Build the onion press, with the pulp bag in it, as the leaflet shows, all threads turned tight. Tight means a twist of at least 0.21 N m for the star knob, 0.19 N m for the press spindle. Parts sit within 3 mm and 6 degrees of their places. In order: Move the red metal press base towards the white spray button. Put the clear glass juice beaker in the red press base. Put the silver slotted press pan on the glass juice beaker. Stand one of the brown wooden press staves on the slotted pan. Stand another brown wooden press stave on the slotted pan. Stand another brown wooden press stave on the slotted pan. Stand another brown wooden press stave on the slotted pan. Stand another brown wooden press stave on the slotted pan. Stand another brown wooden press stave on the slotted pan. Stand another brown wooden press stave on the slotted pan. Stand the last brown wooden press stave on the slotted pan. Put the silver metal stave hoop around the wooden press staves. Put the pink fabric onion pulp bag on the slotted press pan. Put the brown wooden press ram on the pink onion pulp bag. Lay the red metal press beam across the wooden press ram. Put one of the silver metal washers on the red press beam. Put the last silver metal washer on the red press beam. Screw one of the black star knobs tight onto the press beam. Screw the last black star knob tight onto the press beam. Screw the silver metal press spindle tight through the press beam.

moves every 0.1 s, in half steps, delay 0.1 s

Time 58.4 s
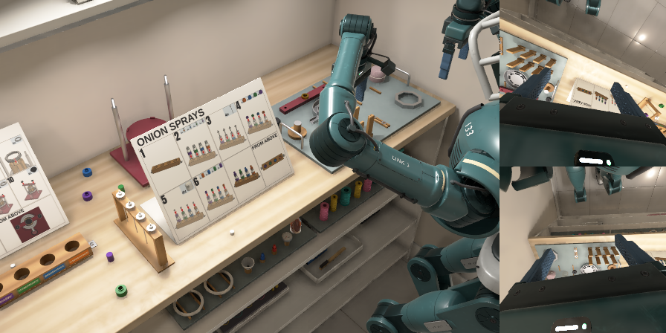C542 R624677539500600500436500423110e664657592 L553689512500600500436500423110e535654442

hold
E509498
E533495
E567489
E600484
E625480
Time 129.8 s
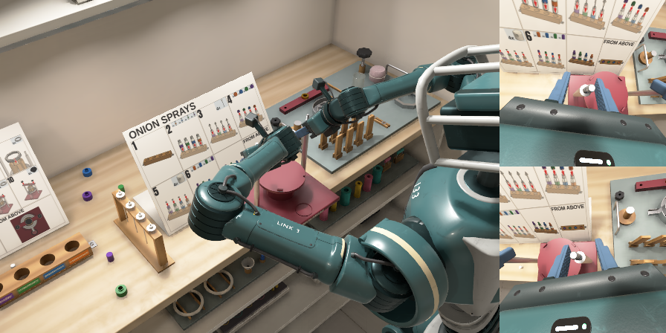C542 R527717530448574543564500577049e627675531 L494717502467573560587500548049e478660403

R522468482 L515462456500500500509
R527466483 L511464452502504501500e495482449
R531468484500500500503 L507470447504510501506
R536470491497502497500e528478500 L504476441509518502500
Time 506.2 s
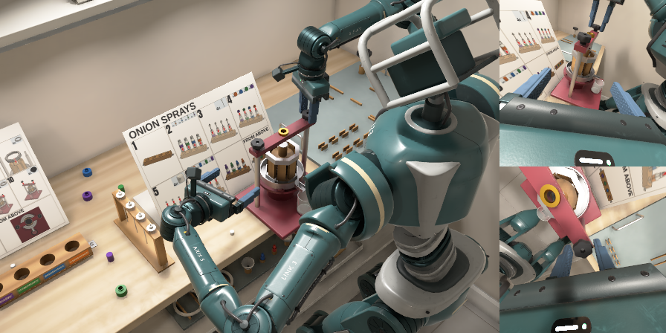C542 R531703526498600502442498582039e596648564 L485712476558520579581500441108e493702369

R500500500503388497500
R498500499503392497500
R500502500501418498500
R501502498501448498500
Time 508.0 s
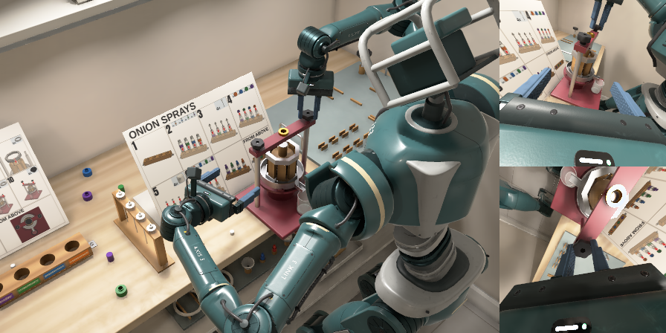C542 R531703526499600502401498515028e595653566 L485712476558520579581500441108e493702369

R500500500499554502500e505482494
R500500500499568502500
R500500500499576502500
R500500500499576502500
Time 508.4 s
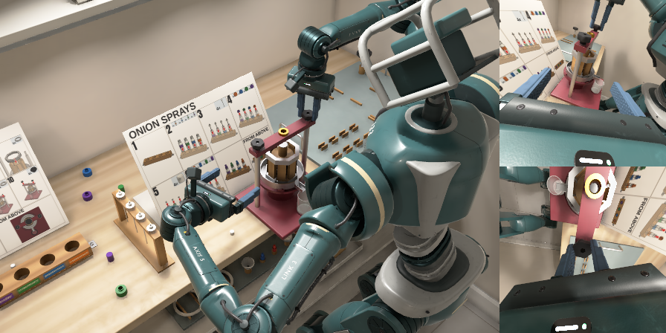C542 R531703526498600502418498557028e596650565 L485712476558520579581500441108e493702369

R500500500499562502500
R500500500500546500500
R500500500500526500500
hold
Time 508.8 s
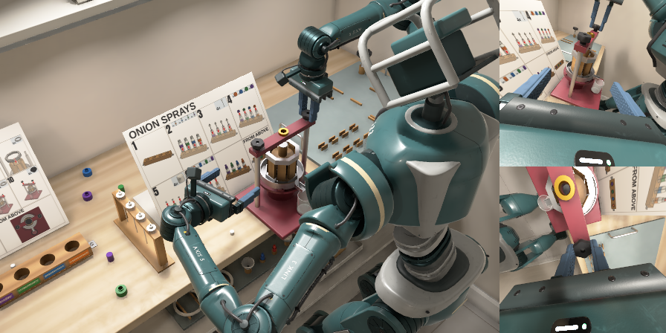C542 R531703526498600502441497581028e596648564 L485712476558520579581500441108e493702369

hold
R500500500500516500500
R500500500500532500500
R500500500500540500500
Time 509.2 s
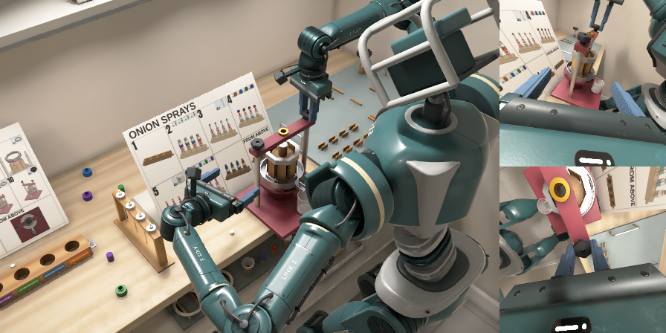C542 R531703526498600502450497587028e596647564 L485712476558520579581500441108e493702369

R500500500500538500500
R500500500500524500500
hold
hold
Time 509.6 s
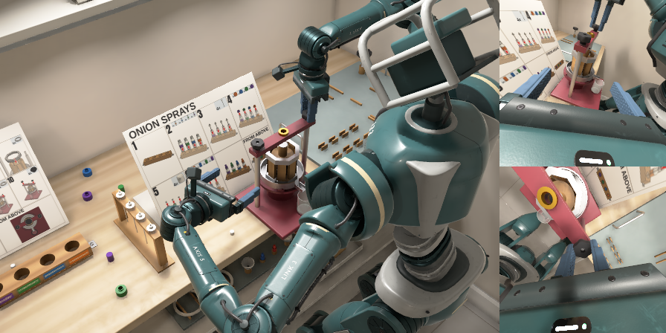C542 R531703526498600502466498594028e596646564 L485712476558520579581500441108e493702369

R500500500500518500500e502488494
R500500500500532500500
R500500500499540502500
R500500500499538502500
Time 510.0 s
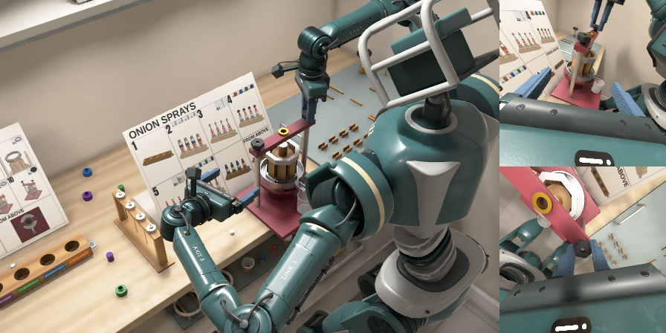C542 R531703526498600502479498598028e597645563 L485712476558520579581500441108e493702369

R498500499500526500500
hold
hold
hold
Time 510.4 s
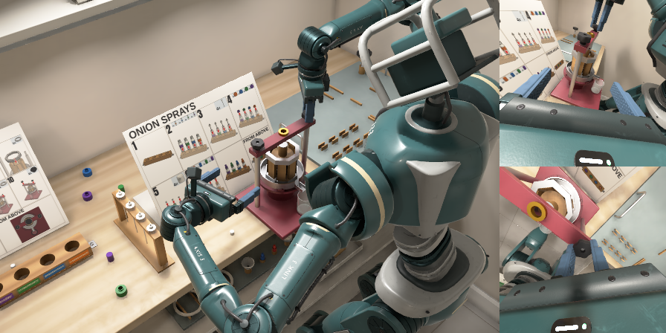C542 R531703526498600502493498600028e597644562 L485712476558520579581500441108e493702369

R500500500500516500500
R500500500499532502500
R500500500499540502500
R498500499499538502500
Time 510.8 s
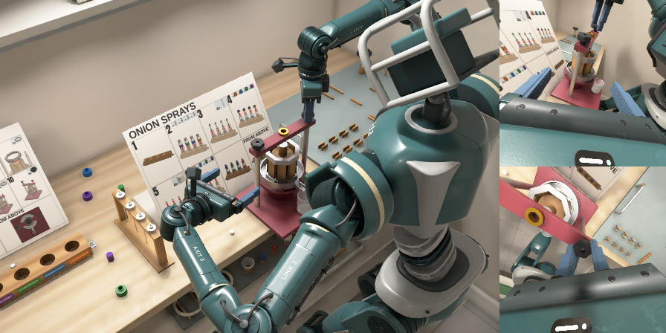C542 R531703526498600502511498599028e597643562 L485712476558520579581500441108e493702369

R498500499500524500500
hold
R498500499500504500500
hold
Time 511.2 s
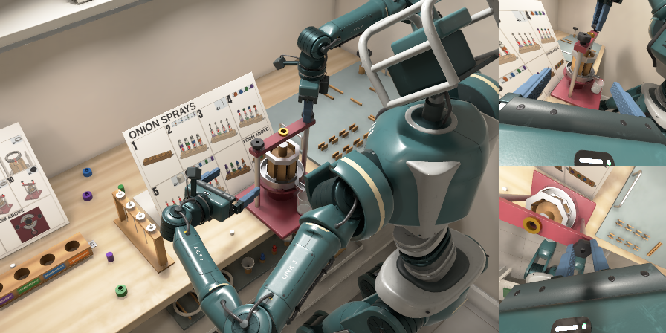C542 R531703526498600502520498598028e597642561 L485712476558520579581500441108e493702369

R500500500500502500515
R498500499500502500514
hold
R500500500500500500500
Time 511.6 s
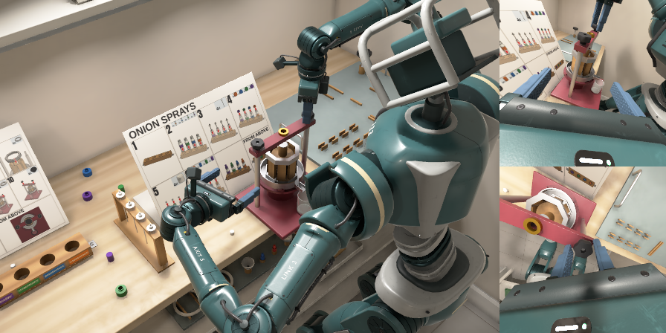C542 R530703526498600502522499598042e597642561 L485712476558520579581500441108e493702369

hold
hold
hold
R502480501
R503462505500500500504
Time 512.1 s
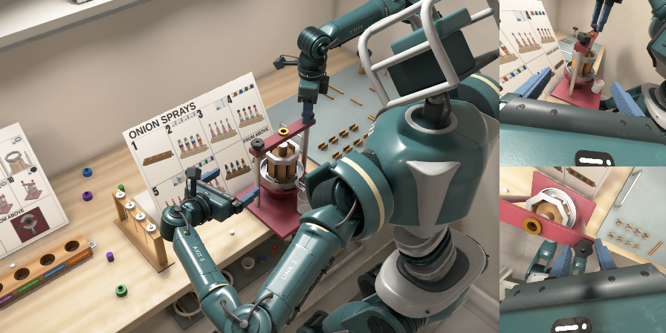C542 R531703526498600502521499598042e598641561 L485712476558520579581500441108e493702369

R507456513
R511462522500498500503
R517474537498486499500
R519484549498472499503
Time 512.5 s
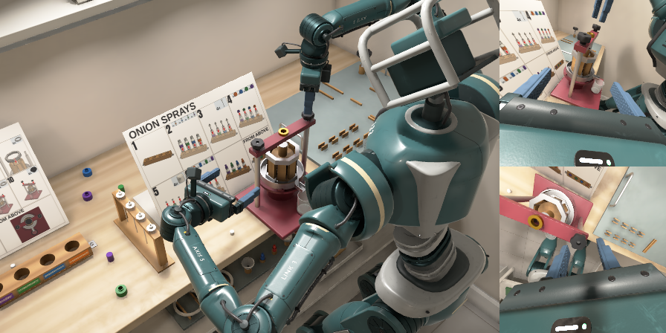C542 R532694529498600502520499598049e602640562 L485712476558520579581500441108e493702369

R524496563500466497500e538516523
R527504571500466497500
R530512574498466499500
R531514576498466499505
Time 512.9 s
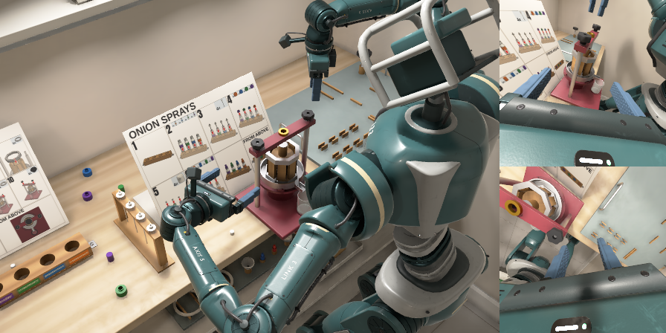C542 R538694543499600500496500600052e611645568 L485712476558520579581500441108e493702369

R532514578501466498500
R531514579501466498503
R528516580500466497500
R525520580498466499500
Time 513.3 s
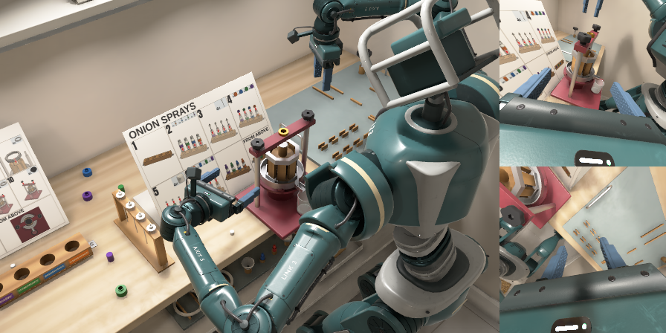C542 R544697559500600500471500596060e619652572 L485712476558520579581500441108e493702369

R522526580500468500500
R518530582500474500500e521522509
R516532582501476498500
R513534583502476501503
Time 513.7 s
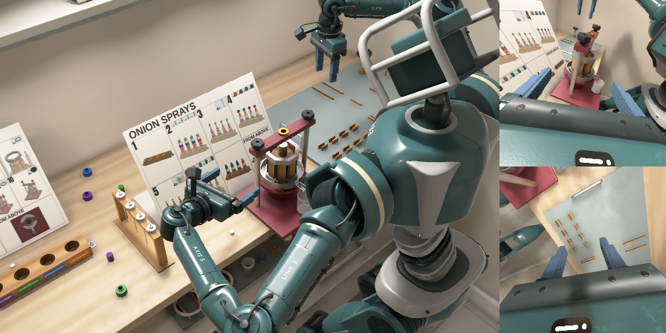C542 R549703577501600499452501587060e623657575 L485712476558520579581500441108e493702369

R510536583502474501500
R510536586500474500504
R509534584501476498500
R510534583503476500500
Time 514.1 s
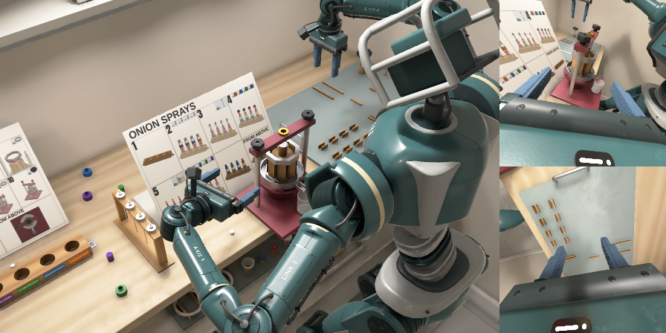C542 R551709592500600499438501578064e624662576 L485712476558520579581500441108e493702369

R510534580502476501500
R510534580500476500500
R510534580500474500500
R509534577502474501504
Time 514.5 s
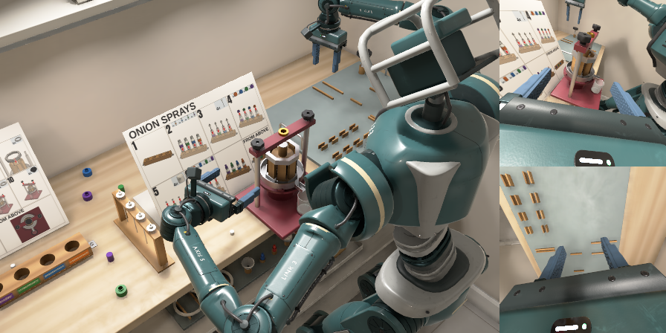C542 R553717612501600499424501565064e618668577 L485712476558520579581500441108e493702369

R509532572502476501500
R507528565503480500500
R505524561503484500500
R504520552500488500500
